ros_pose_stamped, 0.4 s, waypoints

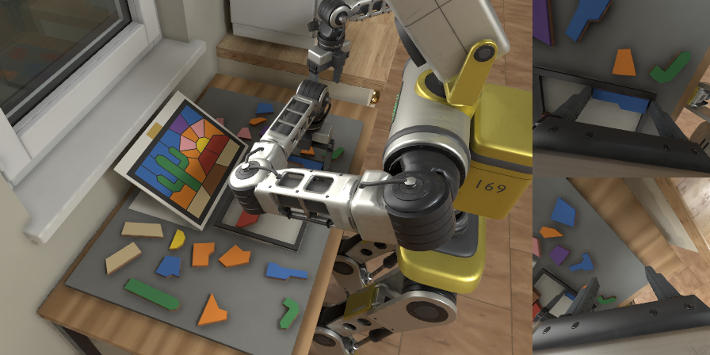R 300 -329 136, 0 0 -100, -50 -87 0, 81. L 290 -124 41, 0 0 -100, -100 0 0, 101. Base. Camera 132 637 839, 22 -63 -75, -94 -33 0
right_pose: {position: {x: 0.3001, y: -0.3290, z: 0.1356}, orientation: {x: -0.966, y: 0.260, z: 0.002, w: 0.001}}
right_gripper: {position: 0.0810}
left_pose: {position: {x: 0.2896, y: -0.1244, z: 0.0408}, orientation: {x: 0.707, y: -0.707, z: -0.001, w: 0.000}}
left_gripper: {position: 0.1011}
base: {forward: 0.0000, left: 0.0000, turn_left: 0.000}

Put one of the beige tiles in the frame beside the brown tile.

left_pose: {position: {x: 0.2966, y: -0.0818, z: 0.0673}, orientation: {x: 0.701, y: -0.713, z: 0.000, w: 0.000}}
left_gripper: {position: 0.0981}
base: {forward: -0.0001, left: 0.0000, turn_left: 0.000}
